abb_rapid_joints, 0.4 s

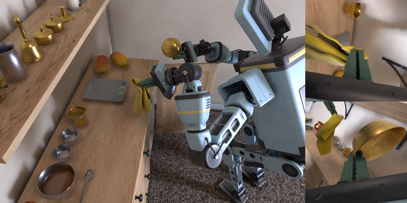R joints 99 -13 -57 80 -88 23 -81, 480 318 993, 0 99 17, 71 -12 70, 4. L joints -14 69 106 128 66 -96 -53, 349 611 1053, 71 50 -49, 40 29 87, 3. Torso joints 231. Camera -258 1027 1687, 56 -43 -71, -61 -79 0
T_ROB_R: MoveAbsJ [98.8,-13.5,-57.4,79.6,-88.0,23.5,-81.3], vmax, fine, tool0;
T_ROB_R: g_MoveTo 3.7;
T_ROB_L: MoveAbsJ [-14.0,68.9,106.2,128.3,66.3,-95.8,-53.4], vmax, fine, tool0;
T_ROB_L: g_MoveTo 2.9;
Set_torso [230.8];

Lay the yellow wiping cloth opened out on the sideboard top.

T_ROB_R: MoveAbsJ [99.2,-13.5,-57.4,79.7,-88.3,23.4,-80.8], vmax, fine, tool0;
T_ROB_R: g_MoveTo 0.0;
T_ROB_L: MoveAbsJ [-13.2,64.0,108.5,122.9,68.0,-93.1,-63.9], vmax, fine, tool0;
T_ROB_L: g_MoveTo 0.0;
Set_torso [228.8];
